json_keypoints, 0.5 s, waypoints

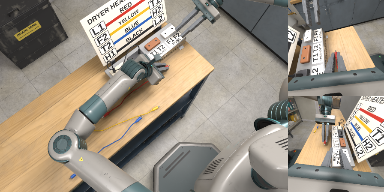R 596 -314 113, 15 83 -53, 98 -18 0, 28. L 542 -168 40, -4 -67 -74, -99 11 -5, 11. Base. Camera 248 229 1008, 25 -23 -94, -68 -73 0
{"right": {"points": [577.6, -414.0, 176.5, 572.5, -309.6, 113.0, 619.4, -318.2, 112.9]}, "left": {"points": [546.0, -87.2, 128.8, 526.5, -166.2, 39.3, 556.8, -169.7, 40.9]}, "base": [0.0, 0.0, 0.000]}

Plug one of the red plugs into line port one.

{"right": {"points": [577.6, -414.2, 176.4, 572.5, -309.7, 112.9, 619.4, -318.4, 112.8]}, "left": {"points": [545.0, -90.2, 192.7, 537.2, -148.3, 87.5, 555.4, -155.4, 92.0]}, "base": [0.0, -0.3, 0.000]}
